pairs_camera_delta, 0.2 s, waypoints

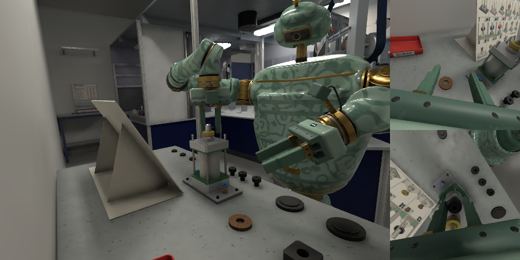R 46 -2 614, 4 98 17, 99 -6 10, 31. L 141 60 410, -87 45 19, 12 -18 98, 57. Base. Camera 1125, -5 -98 -18

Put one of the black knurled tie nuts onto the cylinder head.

R: position x=+0 y=+0 z=+0 rotation rx=-0.1 ry=-1.0 rz=-0.2 grip=+6 | L: position x=+0 y=+0 z=+0 | base forward=+0 left=+0 turn_left=+0.0
